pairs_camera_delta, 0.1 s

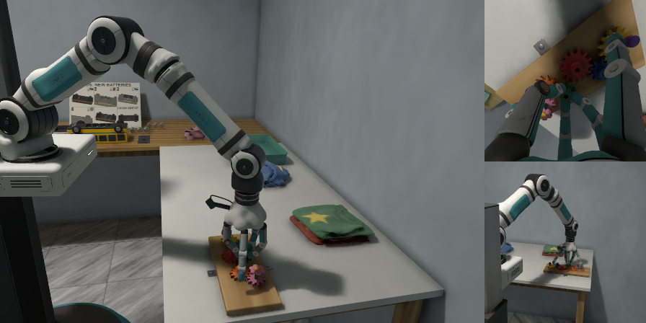R 4 233 887, -4 93 37, 97 -5 25, 15, tips 0 -12 146, 94 -31 143, 10 14 146, -10 14 146, -90 -29 145. Camera 589, 4 -94 -35

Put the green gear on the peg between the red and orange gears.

position x=+0 y=+5 z=+3 grip=-15 thumb thumb_x=+0 thumb_y=+11 thumb_z=-6 index index_x=+0 index_y=+0 index_z=+0 middle middle_x=-9 middle_y=-9 middle_z=-6 ring ring_x=+8 ring_y=-9 ring_z=-6 little little_x=+0 little_y=+0 little_z=+0
